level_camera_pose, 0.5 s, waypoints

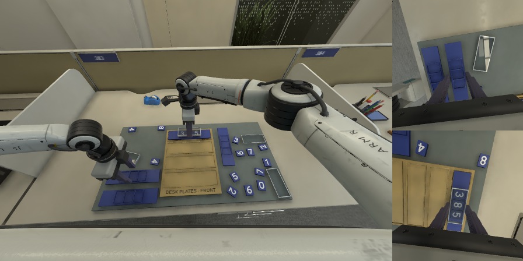R -32 508 397, 0 100 0, -5 0 100, 49. L -264 514 185, 0 100 0, -4 0 100, 49. Base. Head 0 52. Camera 572, 0 79 61, 100 0 0
R492627349500600500495500600049 L434628296500600500496500600049 B500500500 E500500

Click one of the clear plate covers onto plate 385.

R492630349500600500495500600039 L434629296499600500494500600049
